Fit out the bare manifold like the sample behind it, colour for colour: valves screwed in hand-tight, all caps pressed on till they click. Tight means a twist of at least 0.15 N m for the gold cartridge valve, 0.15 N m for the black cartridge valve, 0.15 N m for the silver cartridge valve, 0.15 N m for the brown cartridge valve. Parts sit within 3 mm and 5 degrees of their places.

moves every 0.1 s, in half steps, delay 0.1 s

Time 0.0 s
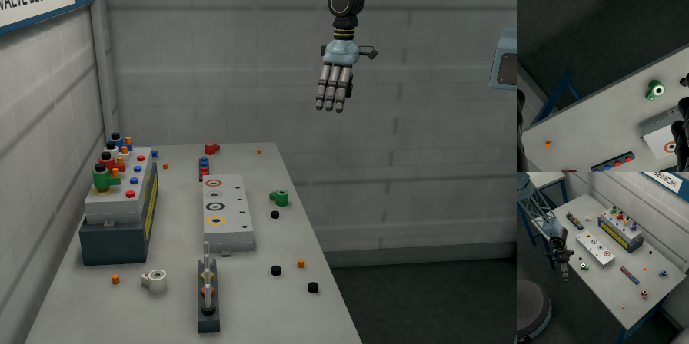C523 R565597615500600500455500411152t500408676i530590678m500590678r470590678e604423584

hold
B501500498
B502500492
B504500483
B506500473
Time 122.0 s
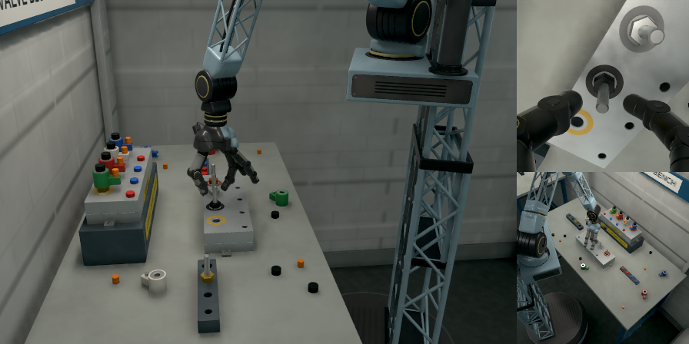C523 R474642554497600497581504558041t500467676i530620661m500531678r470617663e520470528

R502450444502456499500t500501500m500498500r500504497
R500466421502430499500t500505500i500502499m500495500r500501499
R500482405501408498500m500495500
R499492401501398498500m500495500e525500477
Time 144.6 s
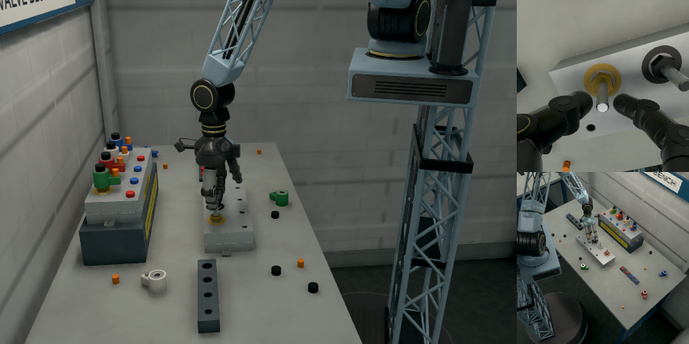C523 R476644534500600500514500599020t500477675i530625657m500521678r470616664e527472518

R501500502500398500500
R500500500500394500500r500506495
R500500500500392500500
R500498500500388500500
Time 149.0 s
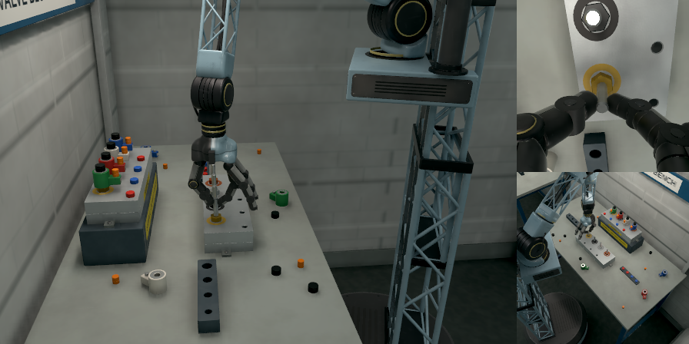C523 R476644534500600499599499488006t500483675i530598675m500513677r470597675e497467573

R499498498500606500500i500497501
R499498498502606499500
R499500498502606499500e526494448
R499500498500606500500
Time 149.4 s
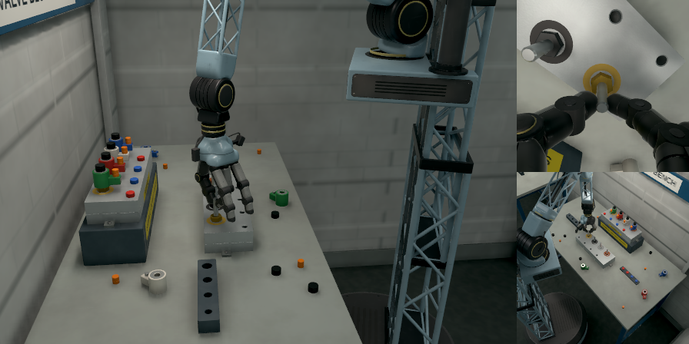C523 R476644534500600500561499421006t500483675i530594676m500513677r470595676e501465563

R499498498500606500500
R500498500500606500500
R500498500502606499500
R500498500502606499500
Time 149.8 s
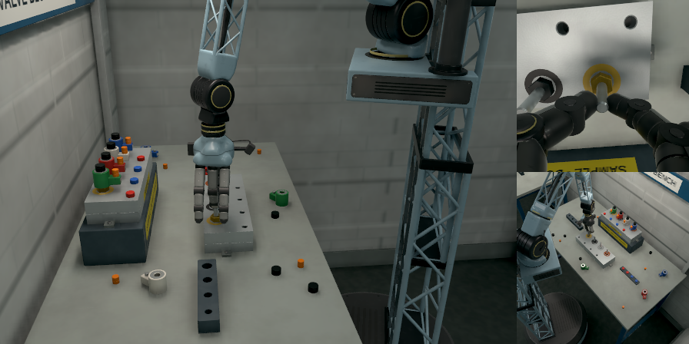C523 R476644534500600499488499401006t500483675i530594676m500513678r470595676e506465555

R500500500500606500500
R500500500500606500500
R500498500500606500500
R500498500502606499500
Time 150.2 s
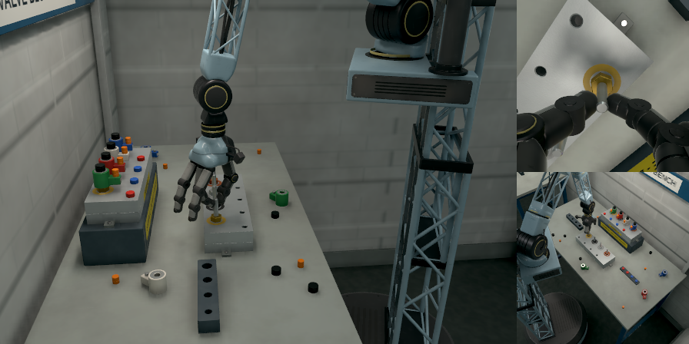C523 R476644534500600500421500439006t500483675i530594676m500513678r470595676e509465548

R500498500502606499500
R500498500500604500500
R502498499500604500500e526506456
R502498499500606500500
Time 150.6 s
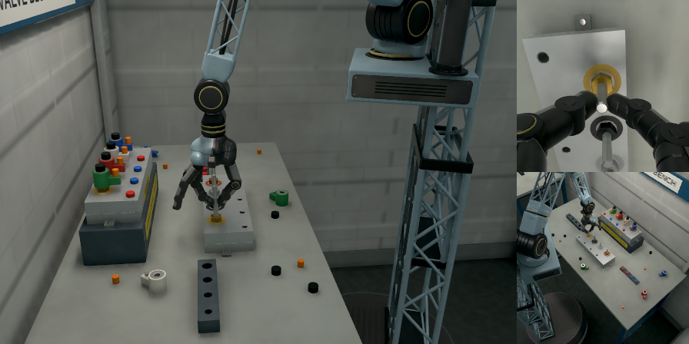C523 R476644534500600500401500512006t500483675i530594676m500513678r470595676e514465540

R501498498500606500500
R502498499500606500500
R500498500500606500500
R499498498500604500500e537518443
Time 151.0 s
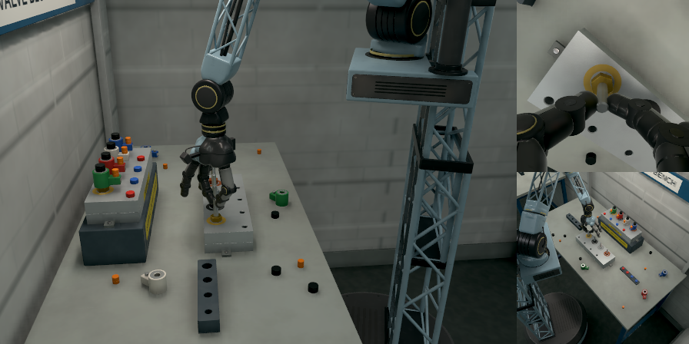C523 R476644535500600500439500579006t500483675i530594676m500513678r470595676e519467531

R502498499500602500500
R502498499500600500500
R500498500499598498500
R500498500499596498500
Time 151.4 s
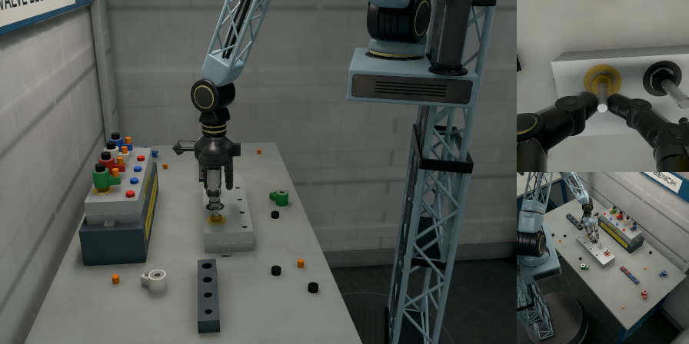C523 R476644534500600500509500600006t500484675i530594676m500513678r470595676e526471520

R502498499500594500500e532524456
R502498499500592500500
R502498499500586500500
R500498500500580500500
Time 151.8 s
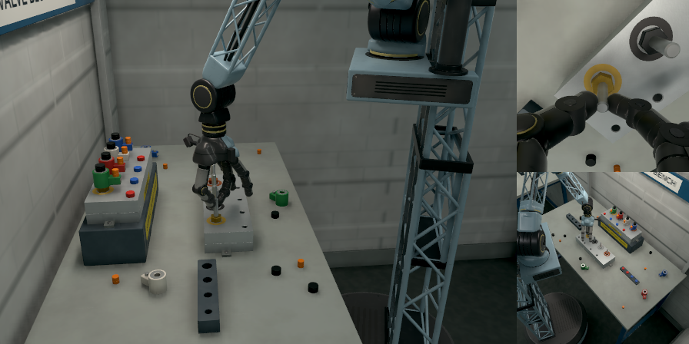C523 R476644534500600499571500571006t500484675i530594676m500513678r470595676e532476511

R500498500500568500500e520518474
R501498498500556500500
R501498498500544500500
R501500498499534498500
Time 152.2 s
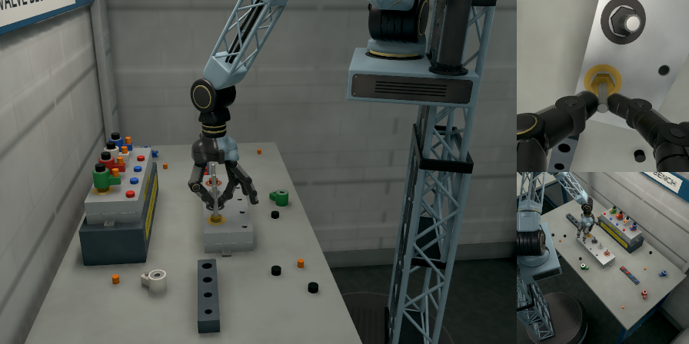C523 R476644534500600500595500531006t500484675i530594676m500513678r470595676e536479506

R500500500499520498500
hold
hold
Rt500515493m500475488
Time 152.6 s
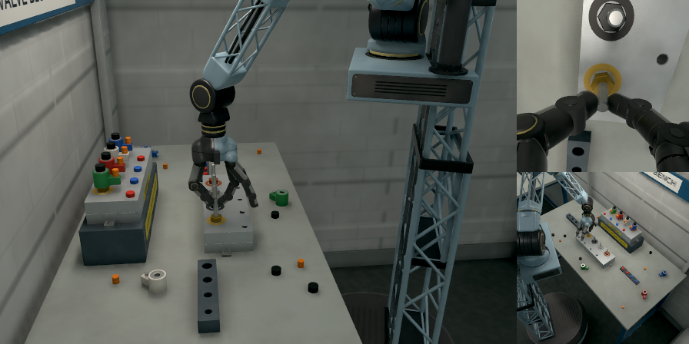C523 R476644534500600499598500518006t500484675i530594676m500513678r470595676e536481505

R502502501t500505498m500491497
Rt500499500m500500501
R502500501500494500500m500501500
R501500502500464500500t500499500
R501500502500432500500m500501499e488488516
R501500502500414500500t500498499m500502499
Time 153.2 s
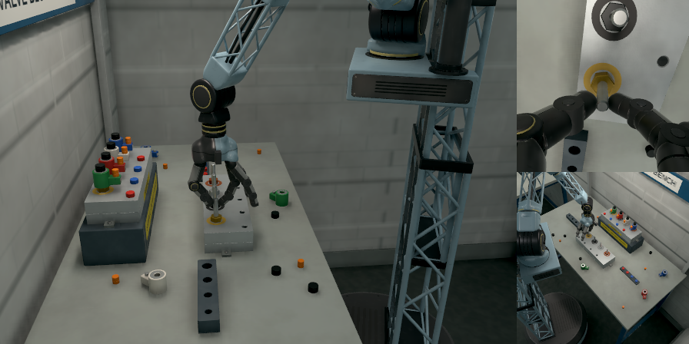C523 R476644534500600499596500528010t500482675i530594676m500515679r470595676e536480506

R502500499500412500500t500493500i500510495m500508499r500510495
R500504500499434502500t500487500i500519489m500511500r500516491
R501512502495470505500t500487500i500520488m500512500r500517491
R501520502495494503500t500488500i500519487m500511500r500515490
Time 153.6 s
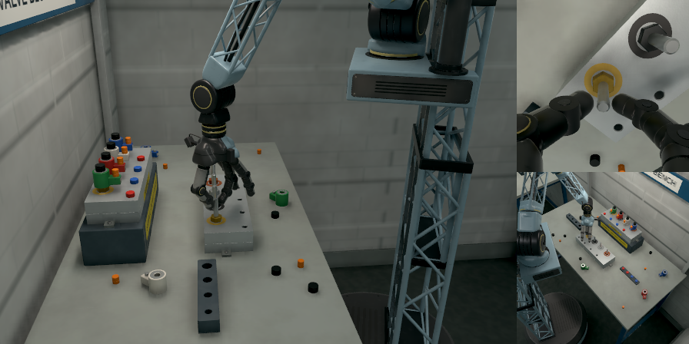C523 R476644534500600499565501576022t500476675i530602672m500522678r470603672e532476512

R502528501t500493500i500514490m500507500r500513491e479516508
R502534501i500508494r500511491e483524498
R502534499i500505496r500508494e481524499
R501526502e482518503
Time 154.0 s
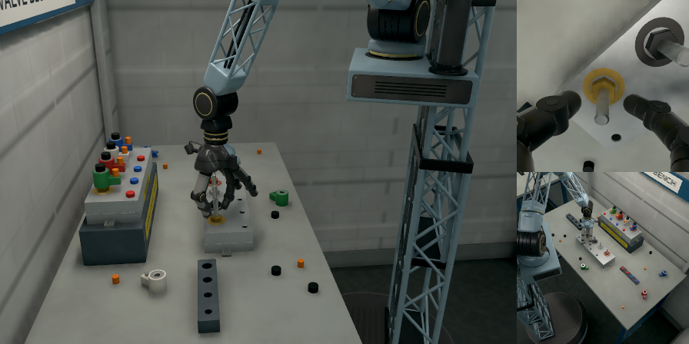C523 R476650534498600497562503578043t500465675i530622659m500532678r470620661e527478514

R501516502r500502498e490510503
R502508499e496504501
Re498502501
hold
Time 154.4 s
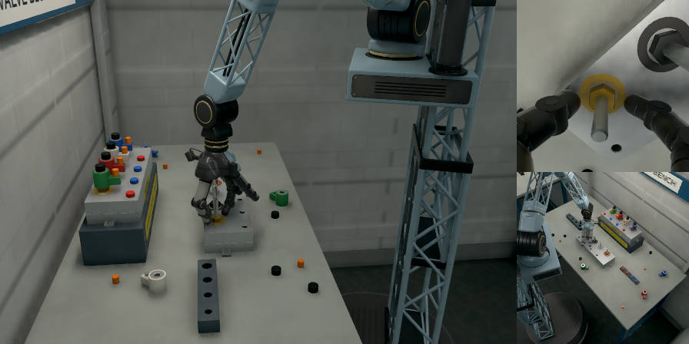C523 R476654534498600497563503578044t500465675i530624657m500532678r470622659e524481514

Rt500501500m500499500
Rt500505500m500495500
Rt500508500m500492500
Rt500511500m500489500
Rt500511500m500489500
